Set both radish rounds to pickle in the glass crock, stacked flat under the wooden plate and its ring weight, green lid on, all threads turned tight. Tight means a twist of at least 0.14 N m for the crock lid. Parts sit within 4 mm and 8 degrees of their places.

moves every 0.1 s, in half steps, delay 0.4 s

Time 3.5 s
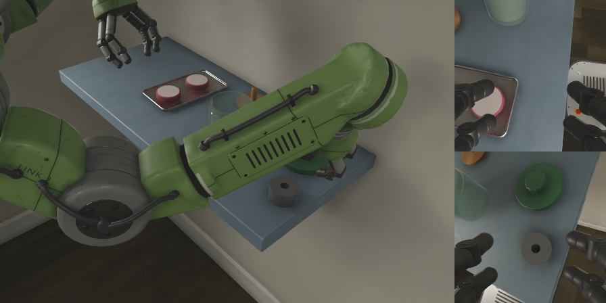C540 R539613390497582557586532460065t518459646i518540646m482540646r482459646e470589338 L456614470541584463434499425065t518541647i518459647m482459647r482541647e396580427

L521512517539568500500
L521514517537570501500
L521516517534570500500
L521518517532572504500
L521520517529572507500
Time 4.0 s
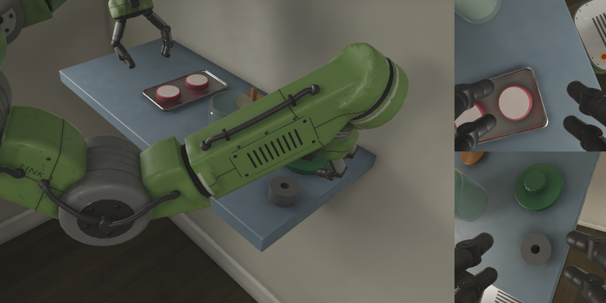C540 R539614390497582557586532460065t518459646i518540646m482540646r482459646e470589338 L461618474527593474406519470065t518541647i518459647m482459647r482541647e401577429

L520520515526570509500
L519522513522564511500e527486503
L515522511517556510500e524488503
L511524509513544508500e518496502
L509528506509532506500e513504501
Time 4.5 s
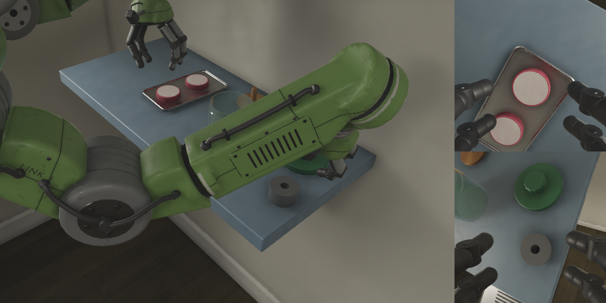C540 R539614390497582557586532460065t518459646i518540646m482540646r482459646e470589338 L467623480511599489410514541065t518541647i518459647m482459647r482541647e408574430

L505516504507516503500e507504500
L498504501503504500500
hold
L496498498500500500500
hold
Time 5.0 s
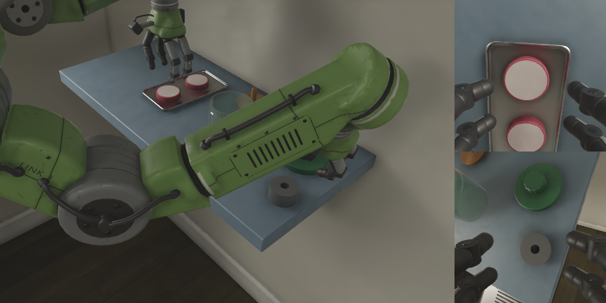C540 R539614390497582557586532460065t518459646i518540646m482540646r482459646e470589338 L471630483500600499435501576065t518541647i518459647m482459647r482541647e414572431

L498504497
L498522490
L496540483
L497546485
L498542494
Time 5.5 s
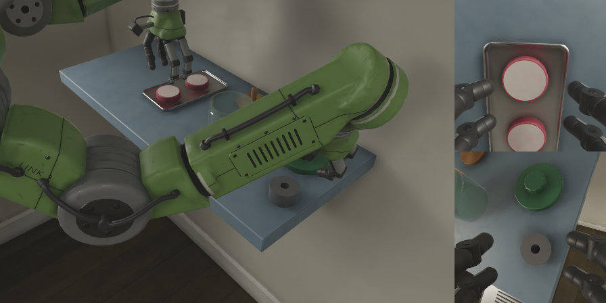C540 R539614390497582557586532460065t518459646i518540646m482540646r482459646e470589338 L471630483500600500435500576065t518541647i518459647m482459647r482541647e414572431

L499534498
L497526500
L497514500
hold
hold
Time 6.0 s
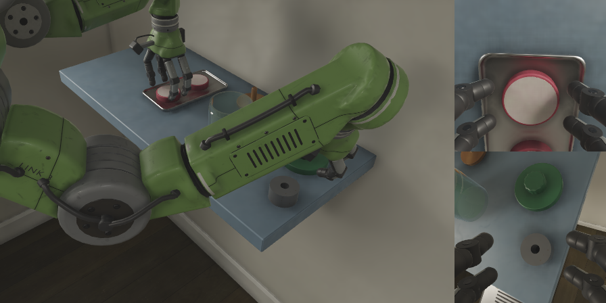C540 R539614390497582557586532460065t518459646i518540646m482540646r482459646e470589338 L471641480500600500435500576065t518541647i518459647m482459647r482541647e413577429

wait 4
L497498500
hold
hold
hold
Lt500495500i500505500m500505500r500495500
hold
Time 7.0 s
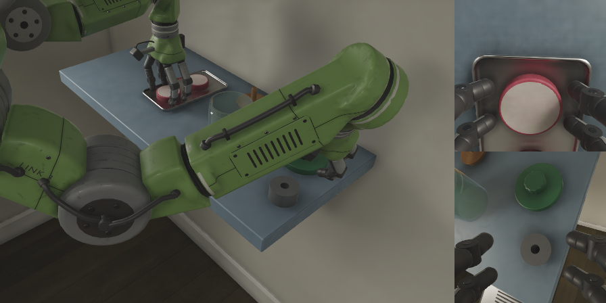C540 R539614390497582557586532460065t518459646i518540646m482540646r482459646e470589338 L471643480500600500435500576065t518541647i518459647m482459647r482541647e413578429

Lt500495500i500505500m500505500r500495500
Lt500495500i500505500m500505500r500495500
Lt500495500i500505500m500505500r500495500
Lt500495500i500505500m500505500r500495500
Lt500495500i500505500m500505500r500495500
Lt500499500i500505500m500501500r500495500
Lt500497499i500505499m500505499r500495499
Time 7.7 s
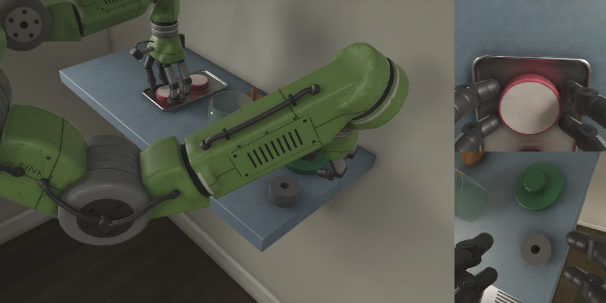C540 R539614390497582557586532460065t518459646i518540646m482540646r482459646e470589338 L471643480500600500435500576054t518535647i518465647m482465647r482535647e413578429

Lt500493498i500510498m500510498r500490498
Lt500492498m500511497r500490497
Li500510498
Lm500510498
hold
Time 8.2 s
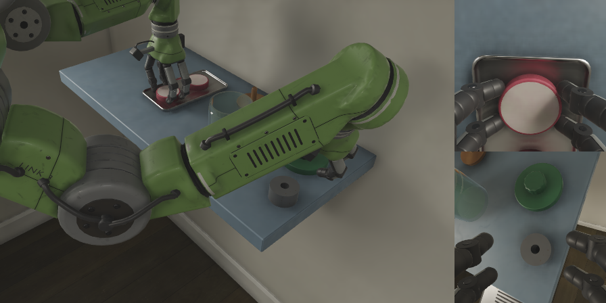C540 R539614390497582557586532460065t518459646i518540646m482540646r482459646e470589338 L471643480500600500435500576046t518531647i518469647m482468647r482531647e413578429

L499490498
L499476498
L504464495500502500500
L512456489500504500500
L527448479500508500500
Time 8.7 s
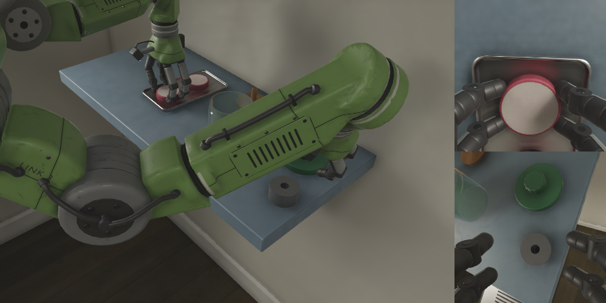C540 R539614390497582557586532460065t518459646i518540646m482540646r482459646e470589338 L471643480500600500435500576043t518529646i518470647m482470646r482530646e413578429

L543444467500514500500
L557442456500518500500
L564444445500520500500
L569446437500520500500
Re501502502 L568454433500522500500e542464487
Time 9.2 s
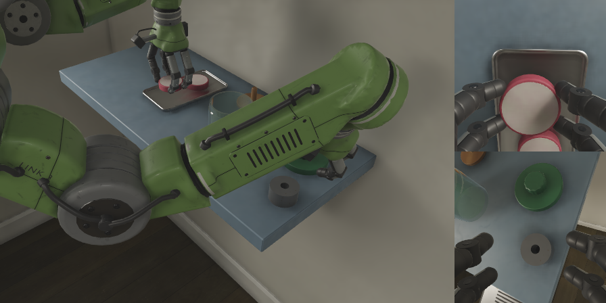C540 R539614390497582557586532460065t518459646i518540646m482540646r482459646e470589338 L474634478500600500438500578042t518529646i518470647m482470646r482530646e414575429

L564460428499522498500
L562464425499522498500
L555474425500522500500
L550482431500520500500
L536498443499514498500
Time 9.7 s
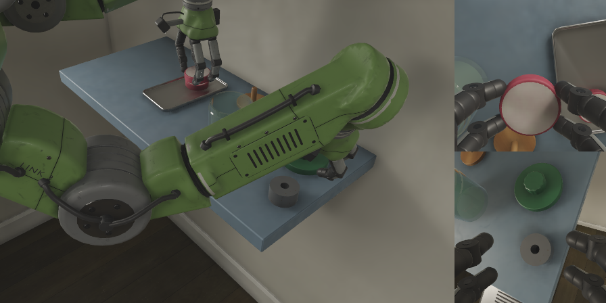C540 R539614390497582557586532460065t518459646i518540646m482540646r482459646e470589338 L491620463500600501453499588042t519529646i518471647m482470646r482530646e424567426

L523512460499510498500
L511516478499506498500
hold
L497500500
hold
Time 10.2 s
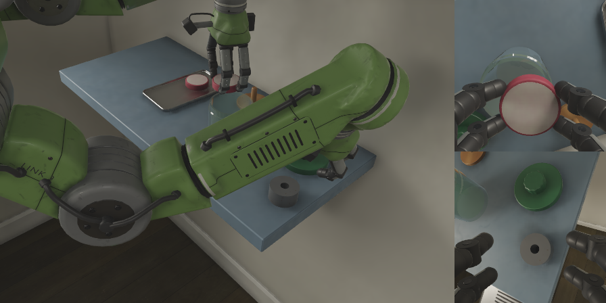C540 R539614390497582557586532460065t518459646i518540646m482540646r482459646e470589338 L506614445500600501470499595042t519529646i518471647m482470646r482530646e433562420

hold
hold
L498508501t500495499i500508498m500507499r500493499
L500520503498500501500t500497499i500506498m500505499r500495499
L497524502i500505499m500504500r500496500
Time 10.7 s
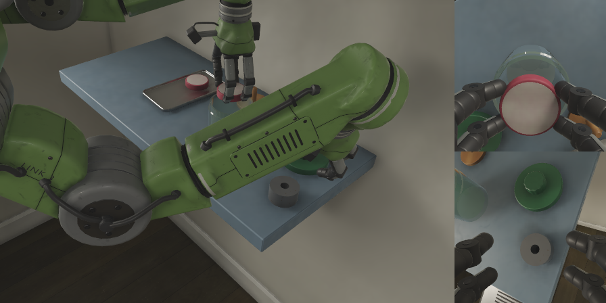C540 R539614390497582557586532460065t518459646i518540646m482540646r482459646e470589338 L508617442500600500473500596042t519529646i518471647m482470646r482530646e434563419

L497518502t500498500i500503499m500503500r500497500
L496510501t500498500r500497500
Li500502500m500502500
Lt500498500r500497500
Lr500498499
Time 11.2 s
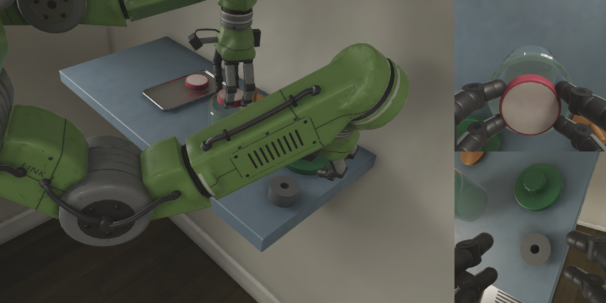C540 R539614390497582557586532460065t518459646i518540646m482540646r482459646e470589338 L508621442500600500473500596043t519529646i518470646m482470646r482531647e435564419

Lt500503500i500498500m500498500r500502500
hold
Li500498500m500498500r500502500
Lt500503500i500498500m500498500r500502500
Li500498500m500498500r500502500
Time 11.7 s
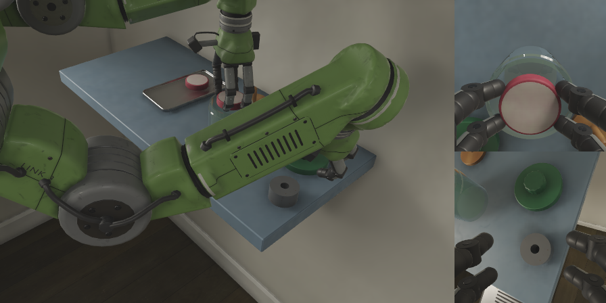C540 R539614390497582557586532460065t518459646i518540646m482540646r482459646e470589338 L508622442500600500472500596045t519530647i518469647m482469647r482531647e435565419

Lt500503500i500498500m500498500r500502500
Lt500503500i500498500m500498500r500502500
Li500498500m500498500r500502500
Lt500503500i500498500m500498500r500502500
Lt500503500i500498500m500498500r500502500
Li500498500m500498500r500502500
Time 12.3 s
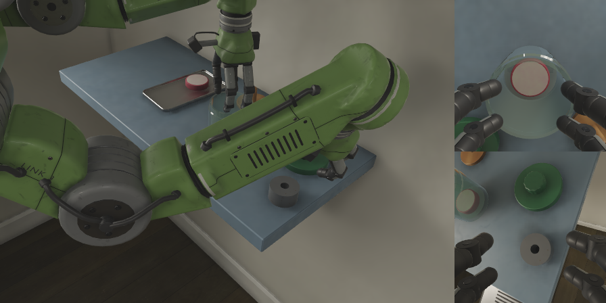C540 R539614390497582557586532460065t518459646i518540646m482540646r482459646e470589338 L508622442500600500473500596054t519536647i518466647m482465647r482535647e435565419

Lt500503500i500498500m500498500r500502500
Li500498500m500498500r500502500
L497496502502502499500t500501500i500496500m500496500r500504500
L494484519502506496500
L490470538505514494500
L480472570510524490500
L472484595514534488500
L462496614514540492500
L455502621512542499500
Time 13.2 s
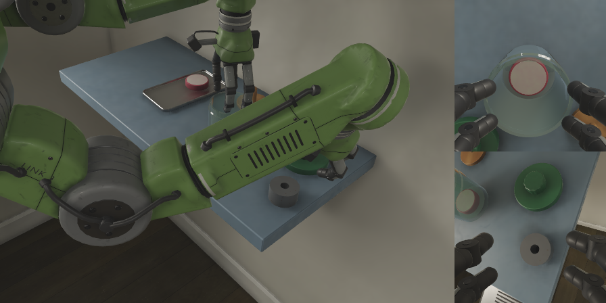C540 R539614390497582557586532460065t518459646i518540646m482540646r482459646e470589338 L508620444501600501475500597065t519541647i518460647m482460647r482540647e434565420

L449510623505542507500
L448520617498542511500
L449532602494538512500
L452540582491530511500
L466546556494520509500
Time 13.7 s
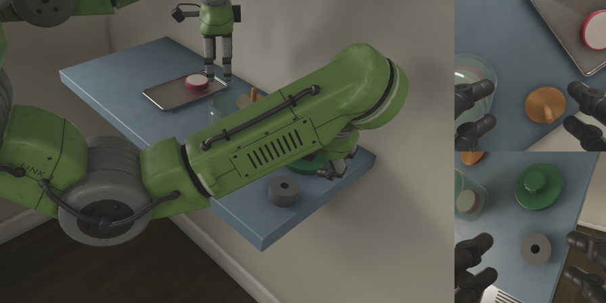C540 R539614390497582557586532460065t518459646i518540646m482540646r482459646e470589338 L501617470509599509506491599065t519541647i518459647m482459647r482541647e428565428

L477546530496512505500
L488530511
hold
hold
hold
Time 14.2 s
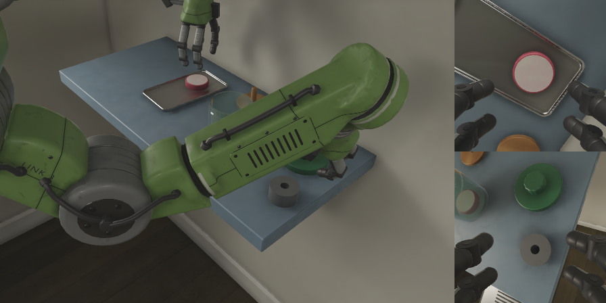C540 R539614390497582557586532460065t518459646i518540646m482540646r482459646e470589338 L489626495501600501536499593065t519541647i518459647m482459647r482541647e430560443

L499522496
L499542496
L499546496
L499540498
L497534500
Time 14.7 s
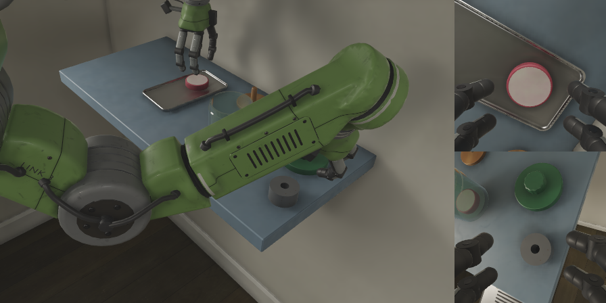C540 R539614390497582557586532460065t518459646i518540646m482540646r482459646e470589338 L488630496500600500539500592065t519541647i518459647m482459647r482541647e430561445

L497524500
L496512498
hold
L499498498
hold
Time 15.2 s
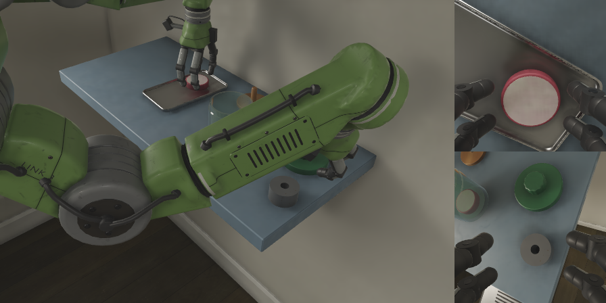C540 R539614390497582557586532460065t518459646i518540646m482540646r482459646e470589338 L488642496500600500538500592065t519541647i518459647m482459647r482541647e431565445

Lt500497500i500503500m500503500r500497500
Lt500495500i500505500m500505500r500495500
Lt500495500i500505500r500495500
Lt500495500i500505500m500505500r500495500
Lt500495500i500505500m500505500r500495500
Lt500495500i500505500m500505500r500495500
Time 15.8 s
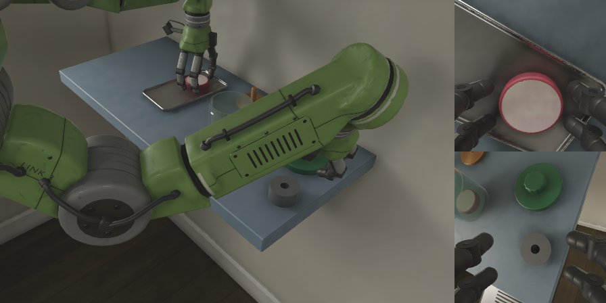C540 R539614390497582557586532460065t518459646i518540646m482540646r482459646e470589338 L488643495500600500538500592064t519540647i518460647m482460647r482541647e431566445

Lt500495500i500505500m500505500r500495500
Lt500498500i500505500m500505500r500495500
Lt500500499i500499500m500501500r500495500
Lt500496499i500504499m500504499r500496499
Lt500492499i500509498m500509498r500492498
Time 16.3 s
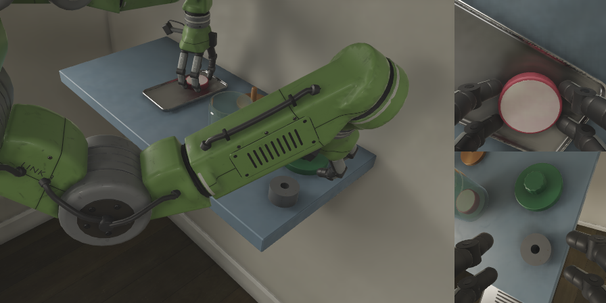C540 R539614390497582557586532460065t518459646i518540646m482540646r482459646e470589338 L488643496500600500538500592049t519532647i518467647m482467647r482533647e431566445

Lt500491498i500512497m500512497r500490497
hold
Li500511498r500491498
L497496500
L497484500
L499468496
L505458487499504498500
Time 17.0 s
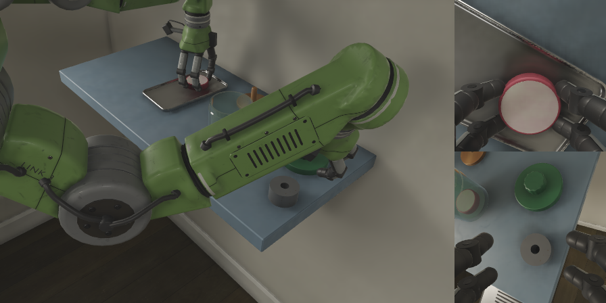C540 R539614390497582557586532460065t518459646i518540646m482540646r482459646e470589338 L488643496500600500538500592044t519529646i518470646m482470646r482529646e431566445

L513452474500506500500
L524446454500510500500
L534442437500514500500
L538444422498518501500
L541448413498520501500
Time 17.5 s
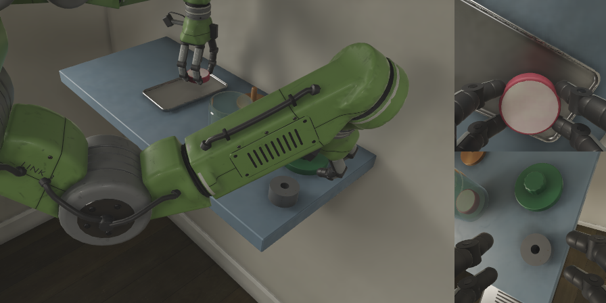C540 R539614390497582557586532460065t518459646i518540646m482540646r482459646e470589338 L489637494501600500540499592043t519529646i518470646m482470646r482529646e430565444

L539452409498522501500
L536456404498522501500
L532462402500522500500
L529468402500522500500
L522478409498520501500
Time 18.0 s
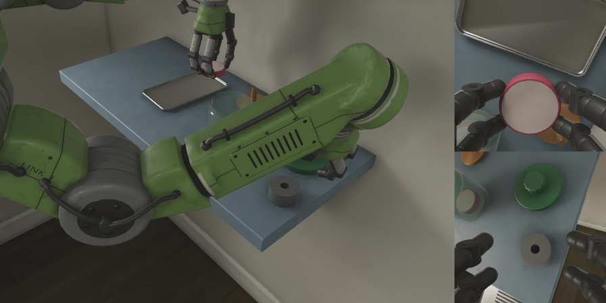C540 R539614390497582557586532460065t518459646i518540646m482540646r482459646e470589338 L499622475501600500553499585043t519529646i518470646m482470646r482529646e432561435

L516488421498518501500
Re503502500 L509506440500514500500e503498476
L504516461499510498500
L499512481
L497504495
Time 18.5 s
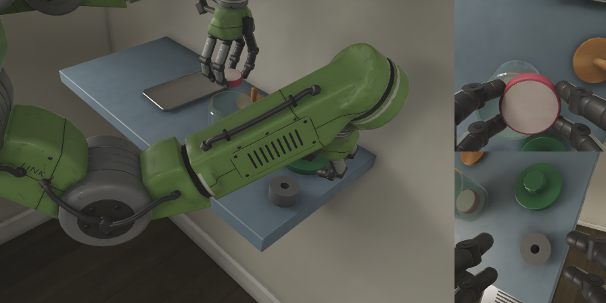C540 R539614390497582557586532460065t518459646i518540646m482540646r482459646e470589338 L507614449500600501569499572043t519529646i518470646m482471646r482529646e435559423

hold
L497498500
L497500500t499495499i500508498m500508498r500493498
L497510500498500501500t499496499i500506499m500506499r500495499
L497520500t500497499i500505499m500505499r500496499
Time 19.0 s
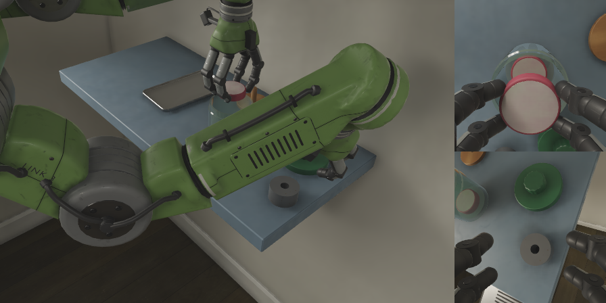C540 R539614390497582557586532460065t518459646i518540646m482540646r482459646e470589338 L509617442501600500573499568043t519529646i518470646m482471646r482529646e434560419

L498522501t500497500i500504500m500504500r500497500
L497518500t500497500i500503500m500503500r500498500
L497510500t500498500m500502500
Li500503499
L496498501
hold
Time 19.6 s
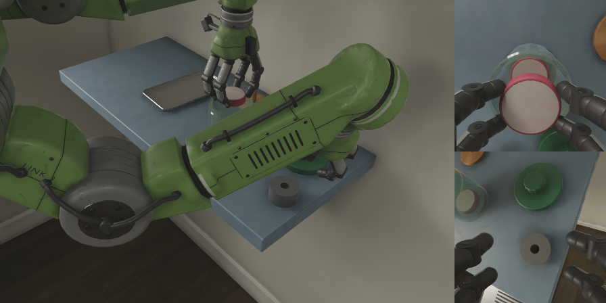C540 R539614390497582557586532460065t518459646i518540646m482540646r482459646e470589338 L509620442500600500573500568044t519530646i518470646m482470646r482530646e435561419

Li500502500r500498500
hold
hold
Lm500502499
L496498501i500503499
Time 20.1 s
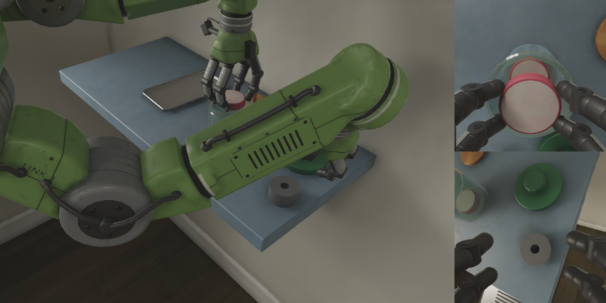C540 R539614390497582557586532460065t518459646i518540646m482540646r482459646e470589338 L509622442500600500573500568046t519531647i518469647m482470647r482530647e435562419

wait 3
Lt500503500i500498500m500498500r500502500
hold
Li500498500m500498500r500502500
Lt500503500i500498500m500498500r500502500
Li500498500m500498500r500502500
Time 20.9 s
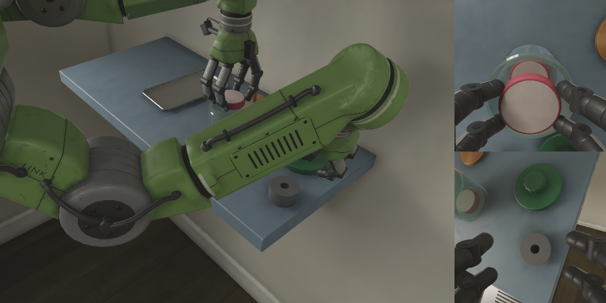C540 R539614390497582557586532460065t518459646i518540646m482540646r482459646e470589338 L508622442500600500573500568046t519531647i518469646m482469646r482530647e434562419

Lt500503500i500498500m500498500r500502500
Lt500503500i500498500m500498500r500502500
Li500498500m500498500r500502500
Lt500503500i500498500m500498500r500502500
Li500498500m500498500r500502500
Lt500503500i500498500m500498500r500502500
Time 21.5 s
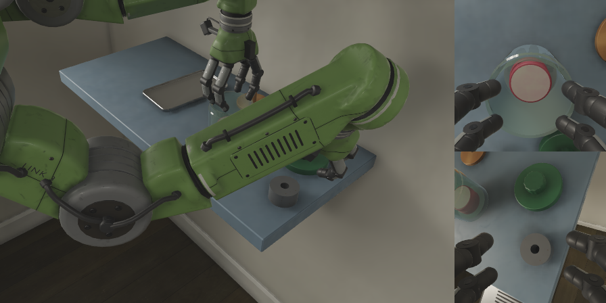C540 R539614390497582557586532460065t518459646i518540646m482540646r482459646e470589338 L509622442500600500573500568055t519537647i518465646m482466646r482534647e434562419

Lt500503500i500498500m500498500r500502500
L498496501503502500500t500501500i500496500m500496500r500505500
L502482506505510497500
L506468515508524494500
L512468528513542491500
L519474541519556489500
L520482550526566489500
L522486553532572490500
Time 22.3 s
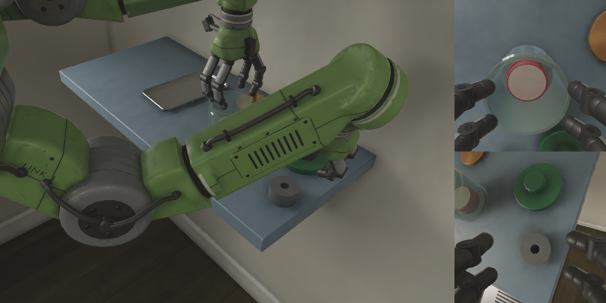C540 R539614390497582557586532460065t518459646i518540646m482540646r482459646e470589338 L509619443502600502577497564065t519541647i518460646m482460646r482540647e434561419

L521492554536572492500
L520496557537572494500
L518502558540570499500
L517508559543568499500
L513518554543562502500
